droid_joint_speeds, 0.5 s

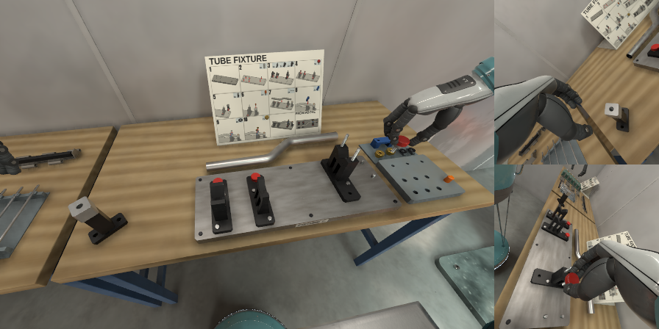R joints 82 89 -59 102 121 -80 -50, 407 -405 1069, 2 0 -100, 42 91 1, 21, tips 15 27 125, 21 63 126, 4 63 125. L joints 143 93 -108 131 88 -79 30, 396 360 1098, 0 0 -100, -98 17 0, 47, tips 15 -16 125, 24 -77 126, 6 -78 125. Torso joints 284. Base. Camera 155 -13 1337, 66 -11 -75, -17 -99 0

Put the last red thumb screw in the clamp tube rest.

[-0.06, -0.15, -0.51, 0.14, 0.01, 0.26, -0.63, 0.93, 0.000, 0.000, 0.000, 0.000, 0.000, 0.000, 0.000, 0.000, 0.000, 0.00, 0.00, 0.00, 0.00, 0.00, 0.00, 0.00, 0.51, 0.000, 0.000, 0.000, 0.000, 0.000, 0.000, 0.000, 0.000, 0.000, 0.000, 0.000, 0.000, 0.000]
